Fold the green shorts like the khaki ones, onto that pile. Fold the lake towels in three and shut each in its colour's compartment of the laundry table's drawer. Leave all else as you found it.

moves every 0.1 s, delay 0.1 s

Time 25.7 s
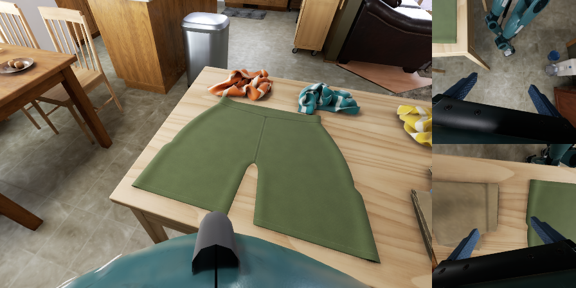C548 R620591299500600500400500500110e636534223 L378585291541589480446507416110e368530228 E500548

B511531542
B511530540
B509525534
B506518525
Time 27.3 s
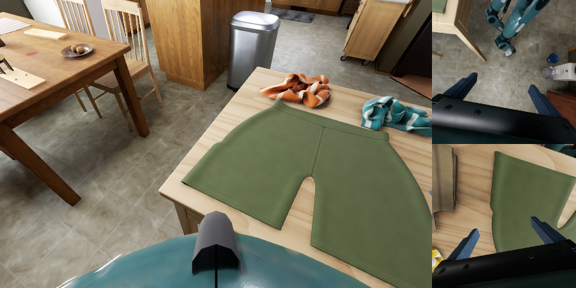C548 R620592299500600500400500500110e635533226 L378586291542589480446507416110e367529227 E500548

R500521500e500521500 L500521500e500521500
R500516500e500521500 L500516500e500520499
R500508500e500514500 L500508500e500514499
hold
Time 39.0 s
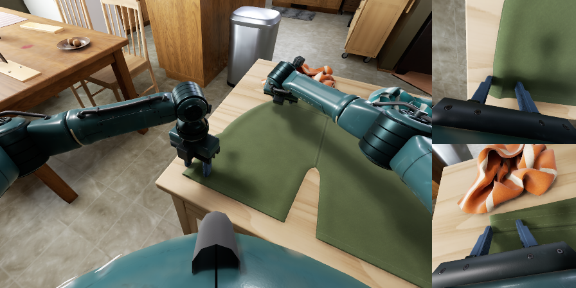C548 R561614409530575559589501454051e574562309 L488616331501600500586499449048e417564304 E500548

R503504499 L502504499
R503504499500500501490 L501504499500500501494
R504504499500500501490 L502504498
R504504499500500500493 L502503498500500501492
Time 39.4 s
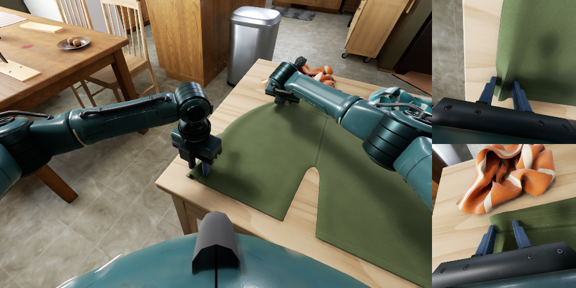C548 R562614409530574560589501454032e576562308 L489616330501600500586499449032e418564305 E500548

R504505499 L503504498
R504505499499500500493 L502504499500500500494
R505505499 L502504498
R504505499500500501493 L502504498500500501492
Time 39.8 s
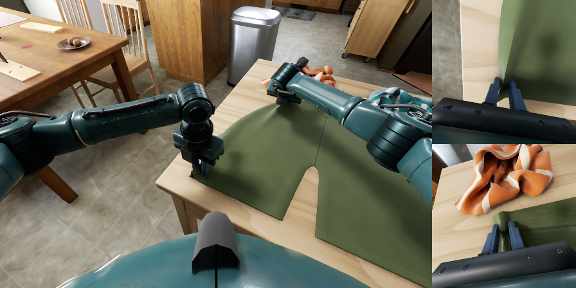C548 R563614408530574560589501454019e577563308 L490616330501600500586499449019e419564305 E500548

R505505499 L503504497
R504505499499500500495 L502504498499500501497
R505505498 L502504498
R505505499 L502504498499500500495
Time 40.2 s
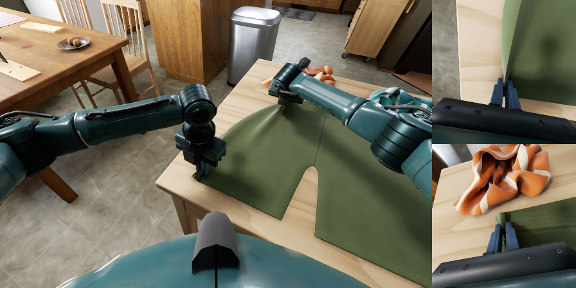C548 R564614408530574560589501454008e579563307 L491616329501600501586499449006e420564305 E500548

R505505499 L503504498
R505505499 L503504498
R505505499
hold
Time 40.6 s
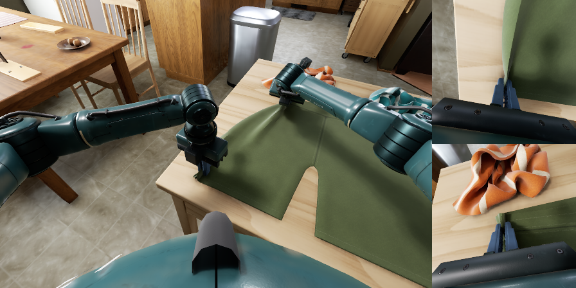C548 R565614407530574560589501455007e580563307 L492616329501600501586499449004e421564305 E500548

hold
hold
hold
R504506500
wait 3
R504504500 L501500499
R504502499 L501495498
R505500499 L502488499500501501500
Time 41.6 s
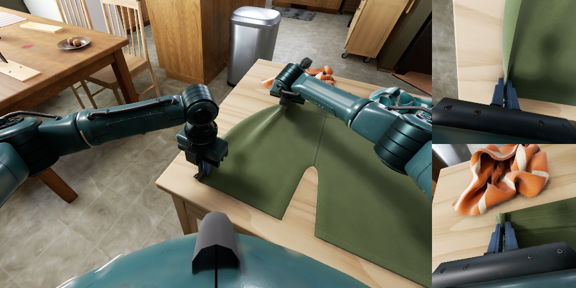C548 R565614407529574560589501455007e580563307 L492616329501600500586499449004e421564305 E500548

R505497499 L503482499
R504493500 L504478499
R503491500 L505476498499500500500
R503490499 L506475498
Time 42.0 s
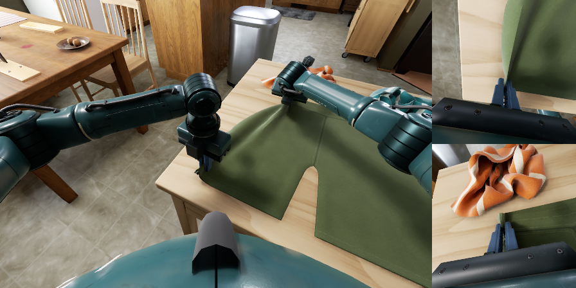C548 R566612407530575559589501454007e582562306 L494609328501600501586500448004e422561306 E500548

R503491499 L508475497
R503491500 L510476497e509481507
R503491500 L511477497e510474508
R503491500500501500500 L512477497e511476507
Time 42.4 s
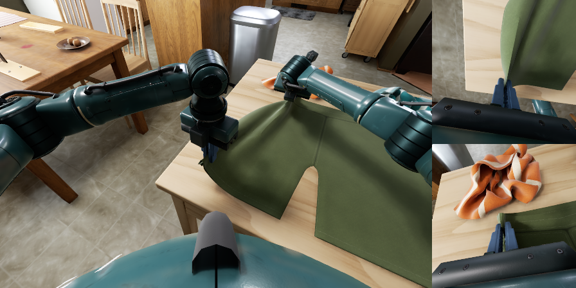C548 R567608406530575559589501454007e584561306 L497598327501600500586500448004e425555309 E500548

R503491500 L514477496e511480505
R503492500 L514477496e513476505
R504492499 L514478495
R504493499 L514479495
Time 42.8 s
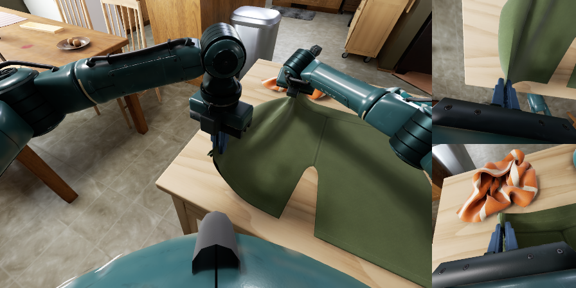C548 R569604406530575559588501453007e585559306 L503588325501600500586499448004e430545312 E500548

R504492500 L515479495e514481503
R503493500e502499500 L516480495e514476502
R504493499e503497500 L516481494e515479500
R504493499 L517482492e515484500
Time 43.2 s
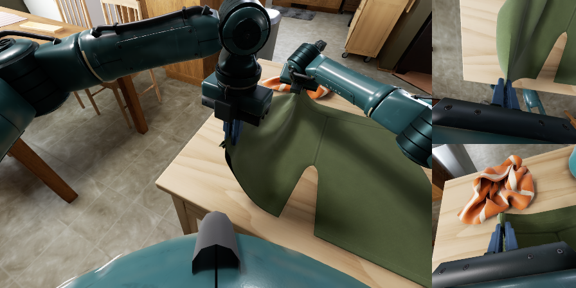C548 R570601406530575559588501453007e586558306 L509579323500600500586500448004e436537313 E500548

R504493499 L518482492e516481499
R503495499 L517484493e515479498
R503495499 L515486494
R503497499 L511490495
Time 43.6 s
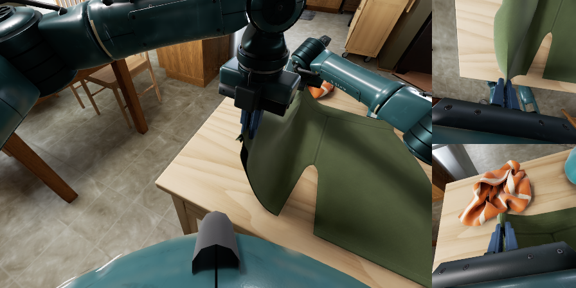C548 R572598405530575559588501453007e588556305 L517571320500600500586500448004e443528312 E500548

R502498500 L508493497
hold
R500499500 L501499499
hold
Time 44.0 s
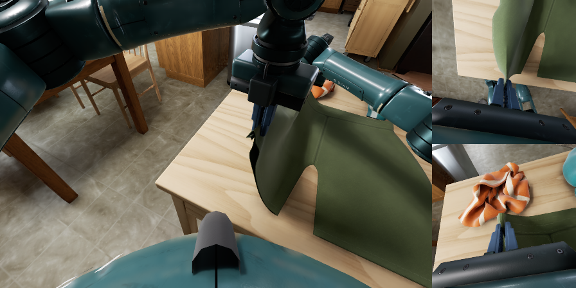C548 R573597405530575559588501453007e589556305 L520568319500600500586499448004e447526312 E500548

hold
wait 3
L500497500
R501499500 L501494500
R501497500500499499500 L502491500
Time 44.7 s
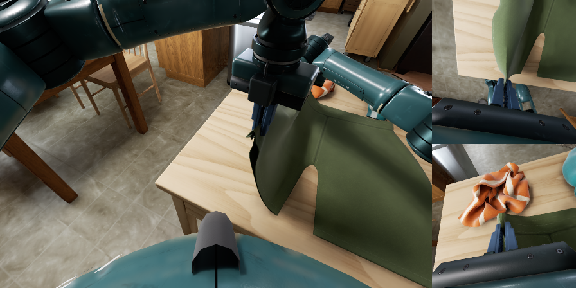C548 R573597405530575559588501453007e589556305 L520567319501600500586499448004e447526312 E500548

R501496500 L502488500
R500497499 L502487501e503490498
R500497499 L502487501e502485497
R501497500 L502490501e502486497
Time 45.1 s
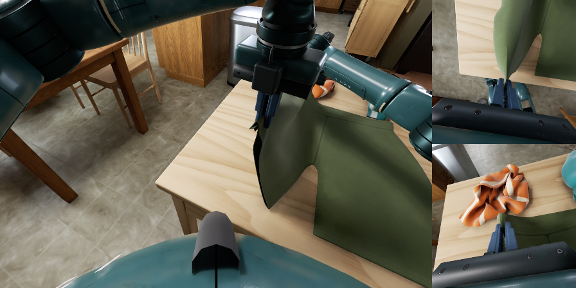C548 R573596405530575559589500454007e590556305 L521563319500600500586499448004e448523311 E500548

R501497500 L501493500e500489497
L501496500
L500498500
hold
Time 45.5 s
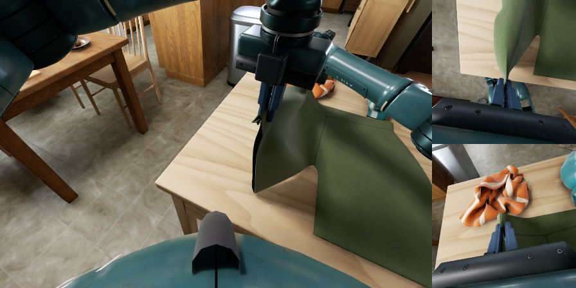C548 R573594405530575559589500454007e590555305 L522560319501600500586499448004e449518310 E500548

hold
hold
hold
hold
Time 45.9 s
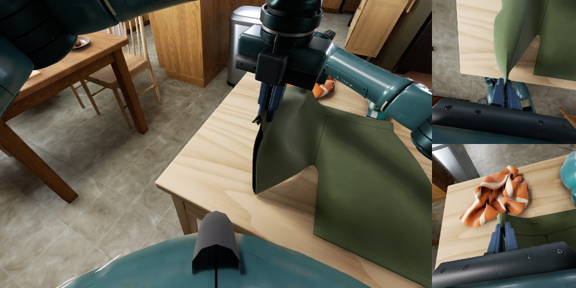C548 R573594405530575559589500454007e590555305 L522560319501600500586499448004e449518310 E500548

hold
hold
B500499500
B498497500
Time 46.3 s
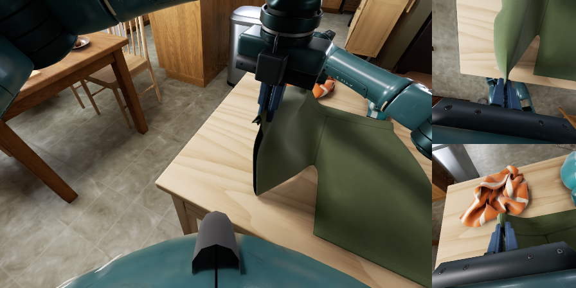C548 R573595405530575559589500454007e590555305 L522560319501600500586499448004e449518310 E500548

B495493501
B492489503
B490485504
B487480505
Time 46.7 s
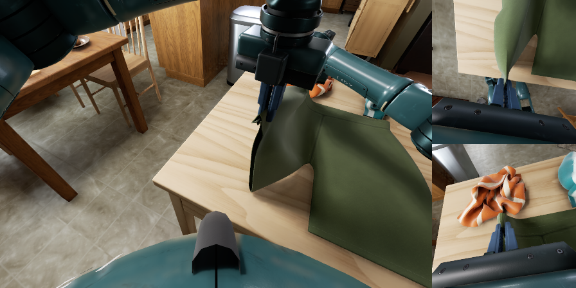C548 R573595405530575559589500454007e590555305 L522560319501600500586499448004e448518311 E500548

B484476506
B482473507
B480470508
B479467508
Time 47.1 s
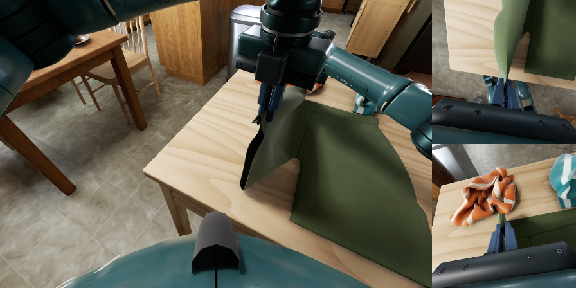C548 R573594405531575559589500454007e589555306 L522560319501600500586499448004e447518312 E500548

B477465509
B476464509
B475463510
B475462510
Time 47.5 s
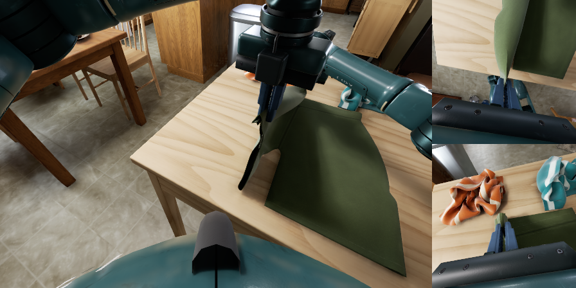C548 R573594405531575559589500454007e588555306 L522560319501600500586499448004e447518312 E500548

B475462509
B475462509
B476463509
B477465509
